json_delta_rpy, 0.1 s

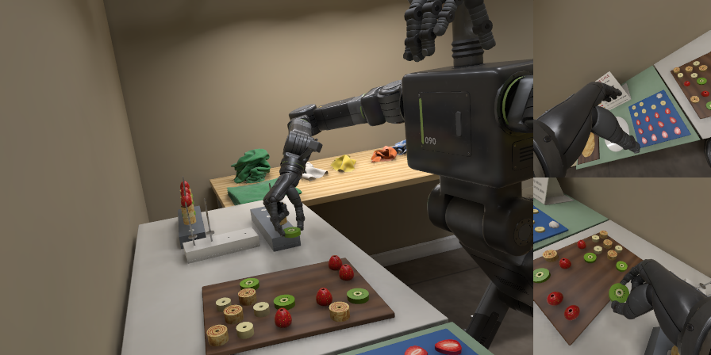R 408 -156 108, -5 37 -93, 99 14 0, 21, tips 15 22 124, 14 73 125, 6 44 63, -10 41 57, -22 41 52. L 362 328 484, 0 0 -100, -100 1 0, 96, tips 15 12 123, 21 -106 124, 4 -106 125, -13 -107 122, -28 -104 102. Base. Camera 785 761 480, -33 -91 -23, -92 37 -13

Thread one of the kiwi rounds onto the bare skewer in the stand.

{"right": {"position": {"x": 1.6, "y": -18.2, "z": 13.7}, "rotation": {"roll": 0.0, "pitch": -0.1, "yaw": -1.8}, "grip": 0.07, "middle": {"middle_x": 0.0, "middle_y": 1.0, "middle_z": -0.6}, "ring": {"ring_x": 0.1, "ring_y": 2.1, "ring_z": -1.3}, "little": {"little_x": -0.3, "little_y": 0.9, "little_z": -0.7}}, "left": {"position": {"x": -0.2, "y": -0.3, "z": 0.1}}}
